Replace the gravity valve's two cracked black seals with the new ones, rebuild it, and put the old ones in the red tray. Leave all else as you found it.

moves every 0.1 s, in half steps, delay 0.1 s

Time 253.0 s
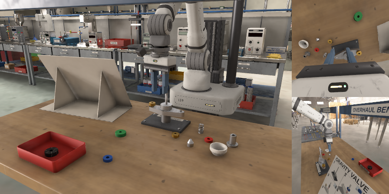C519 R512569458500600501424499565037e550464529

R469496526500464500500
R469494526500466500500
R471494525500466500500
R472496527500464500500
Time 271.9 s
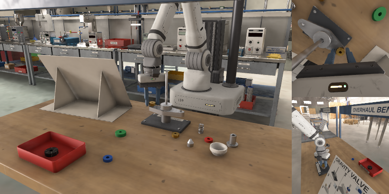C519 R506592487499600500402499482035e545463535

hold
R500500500500500500465
hold
hold
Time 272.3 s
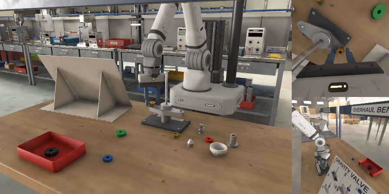C519 R506592487498600500401499484029e545463535

hold
hold
hold
R500500500500480500500
R500500500500458500500
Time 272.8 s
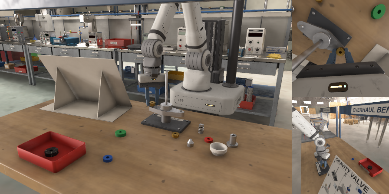C519 R506592487499600500402499483026e544463535

R500500500500432500500
R500498500500414500500
R500498500500406500500
R500498500500404500500
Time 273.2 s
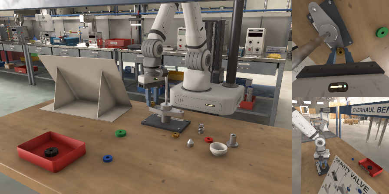C519 R506592487499600500423499436026e545463535

R500498500500404500500
R500498500500404500500
R500496500500404500500
R500496500500406500500
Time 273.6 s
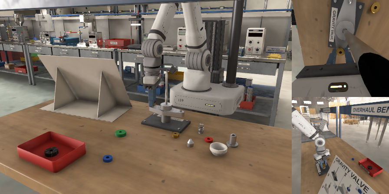C519 R505592487499600499482499402026e545463535

R500496500500422500500
R500496500500444500500
R500496500500470500500
hold
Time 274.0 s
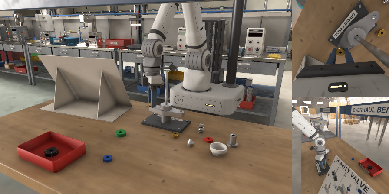C519 R505592486500600498532499405026e545463535

hold
hold
hold
R500500500
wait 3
R500500500500500500514
R500500500500500500509
hold
